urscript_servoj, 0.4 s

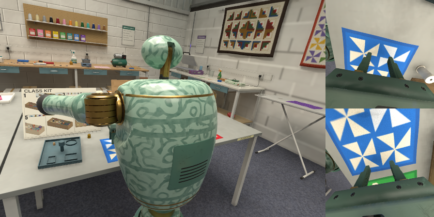R joints 95 24 -103 117 108 -95 39, 381 -59 858, -1 0 -100, 100 -10 -1, 55. L joints 89 32 -96 119 108 -102 24, 395 100 859, 0 0 -100, 100 -10 0, 47. Torso joints 281. Base. Camera -493 395 1368, 78 -54 -31, -54 -84 10
servoj([1.6501, 0.4159, -1.7914, 2.0409, 1.8808, -1.6553, 0.6777]) # right
rq_move(128) # right
servoj([1.5451, 0.5615, -1.6716, 2.0690, 1.8818, -1.7793, 0.4139]) # left
rq_move(147) # left
set_torso([0.281])
set_base([0.000, 0.000, 0.0000])

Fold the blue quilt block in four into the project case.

servoj([1.5671, 0.4055, -1.8196, 1.9934, 1.7774, -1.6185, 0.6478]) # right
rq_move(153) # right
servoj([1.4559, 0.5566, -1.6913, 2.0257, 1.7638, -1.7329, 0.3715]) # left
set_base([0.000, 0.000, -0.0001])
